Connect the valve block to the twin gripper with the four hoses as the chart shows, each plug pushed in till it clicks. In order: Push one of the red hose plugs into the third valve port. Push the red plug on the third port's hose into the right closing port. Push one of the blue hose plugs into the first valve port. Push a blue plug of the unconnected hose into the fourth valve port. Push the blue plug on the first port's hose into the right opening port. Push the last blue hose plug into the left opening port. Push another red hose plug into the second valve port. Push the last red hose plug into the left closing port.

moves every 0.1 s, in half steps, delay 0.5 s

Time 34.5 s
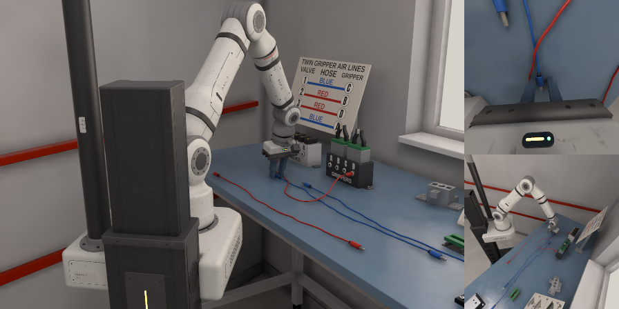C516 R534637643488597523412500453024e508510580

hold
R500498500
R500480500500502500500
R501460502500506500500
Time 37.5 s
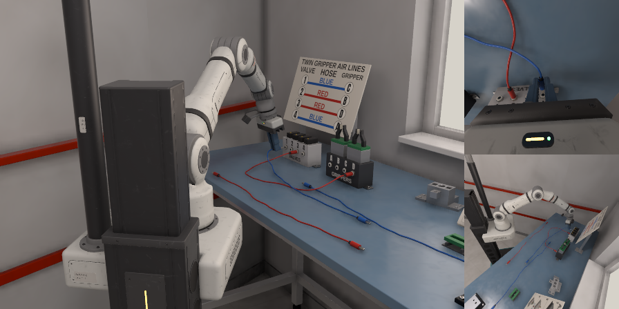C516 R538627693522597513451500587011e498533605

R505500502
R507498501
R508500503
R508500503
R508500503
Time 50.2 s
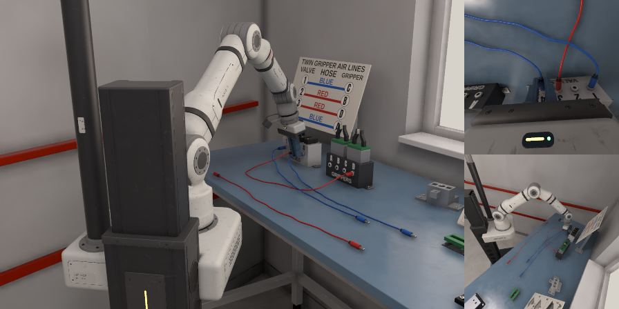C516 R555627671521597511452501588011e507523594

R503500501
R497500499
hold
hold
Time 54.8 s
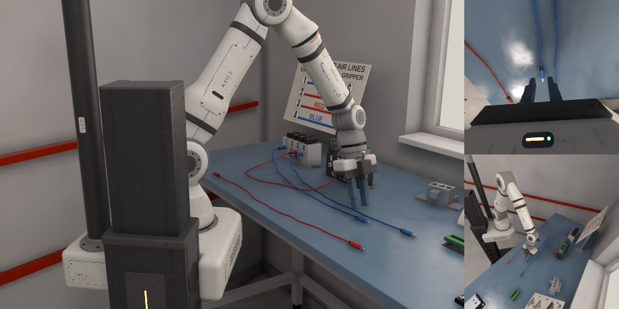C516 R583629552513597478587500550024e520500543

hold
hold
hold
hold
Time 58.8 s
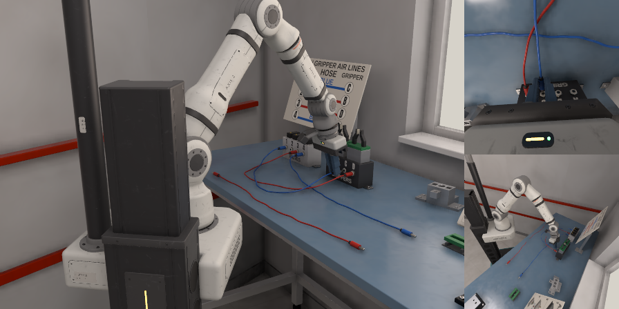C516 R579627621523597513452500588011e517507567

R508498503
hold
hold
hold
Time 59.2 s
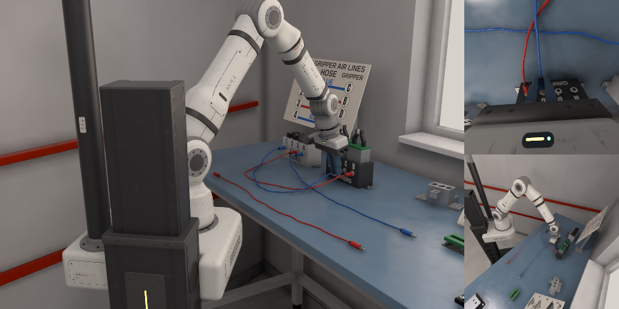C516 R581627621523597513452500587011e518508568

R510500504
R514500507
R516500508
R516500506
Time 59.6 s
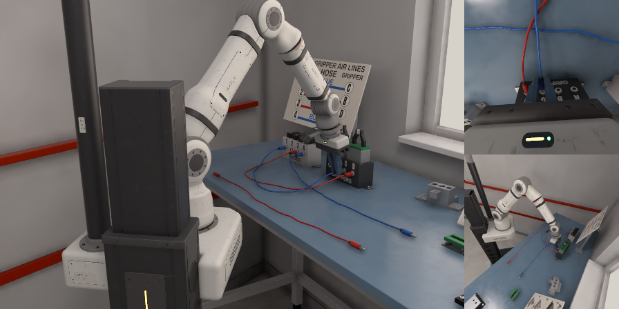C516 R581627622522597512451500587011e518509568

R518500508
R519500509
R519500509
hold
R508500503
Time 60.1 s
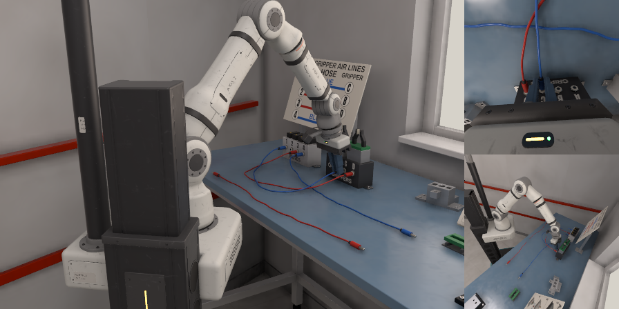C516 R582627622522597512451500587011e519509568

R503500501
R499500498
R497500497
R497498497500500500500
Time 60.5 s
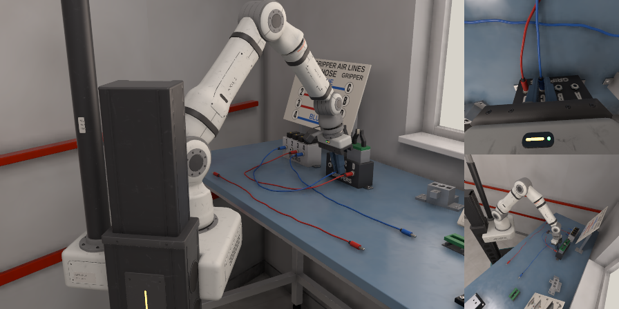C516 R583627623522597512452500587011e520510569

hold
hold
R499498498500500500500
hold
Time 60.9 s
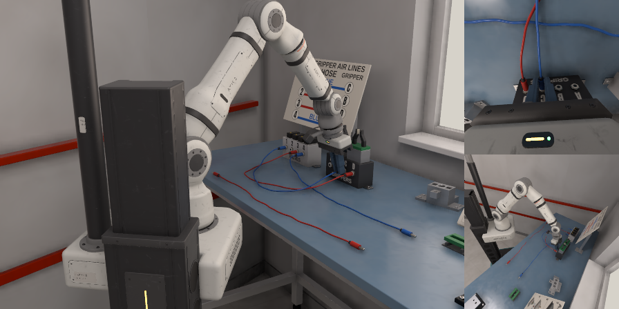C516 R583627623523597513452500587011e519509569

hold
hold
R500500500
hold
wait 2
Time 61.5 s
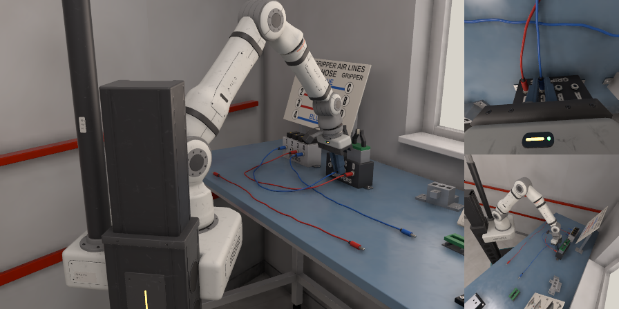C516 R583627623523597513451500587011e519509569

R500500500500500500513
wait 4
R494486496
R485468489
R483446468500508500500
R487432443500522500500
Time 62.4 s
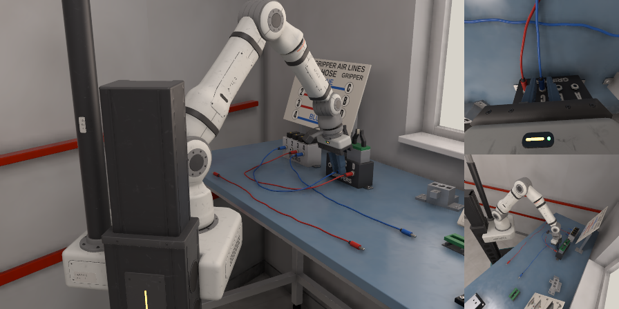C516 R583627623523597513451500587024e519509569

R503440412500538500500
R518464387498552501500
R530490375499560503500
R538502372499562503500
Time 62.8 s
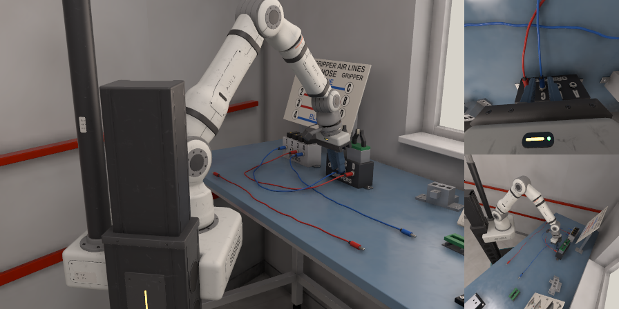C516 R582623622523596513452500587024e518507567

R540508371500562500500
R540508371497562499500
R540508371497562499500
R538510372498562501500
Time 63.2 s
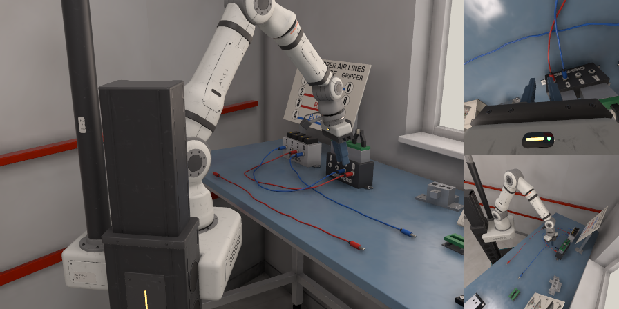C516 R583613603525597506478500598024e512499557

R538510372500562500500
R538510372500562500500
R539512374498560501500
R536518377498560501500
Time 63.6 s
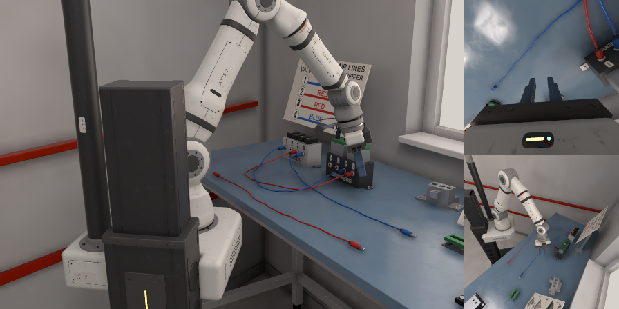C516 R591615577525597495521500598024e514498548

R532530394497554499500
R523544415497548499500
R515546446498532501500
R507536475500516500500
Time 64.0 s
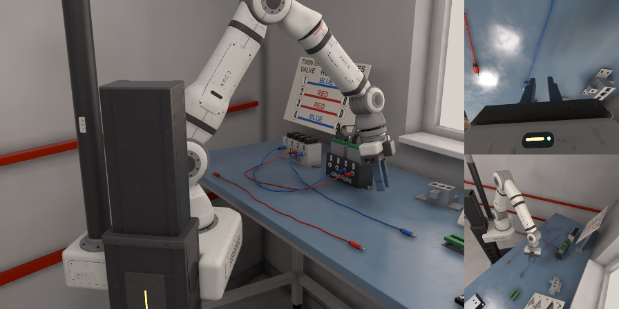C516 R598617552520597485560499580024e520499540

R502518495499506498500
R500506500
hold
hold
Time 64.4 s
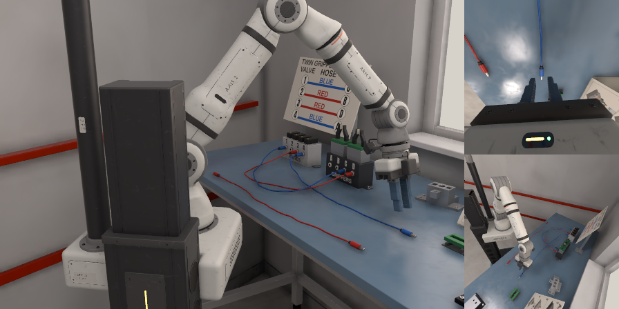C516 R604623532513597478585500553024e528503534

hold
R502516504
R504532505
R504542505
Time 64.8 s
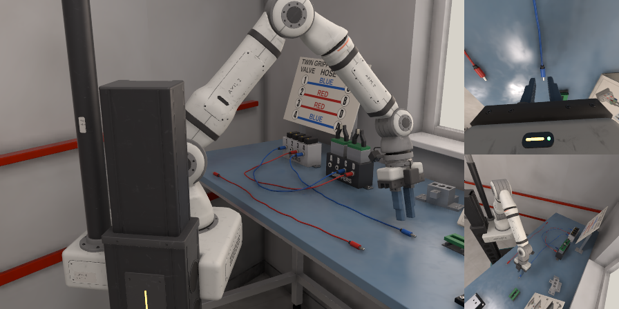C516 R605627530513597477587500549024e532506533

R502538504
R499532503
R500524500500500500476
R500514500
hold
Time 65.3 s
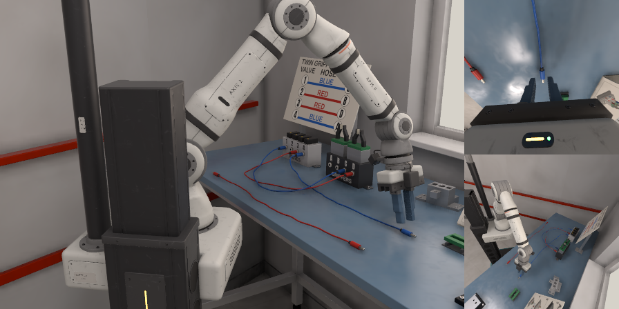C516 R605630531513597477587500549024e534508533

hold
hold
hold
R499500498
